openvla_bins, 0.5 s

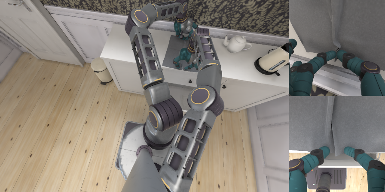R 334 -256 1016, 1 29 96, 98 17 -7, 41, tips 0 -36 231, 37 164 207, 0 34 234, -37 164 207. L 398 -568 1129, 42 18 89, -89 -11 44, 0, tips 0 14 232, 37 -124 232, 0 -13 235, -37 -124 232. Camera 1740, 0 -37 -93

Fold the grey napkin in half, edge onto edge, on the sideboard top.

128 128 128 128 128 128 55 128 126 129 128 128 128 128 128 128 128 128 128 128 128 128 128 128 128 0 128 128 128 128 128 128 128 128 128 128 128 128
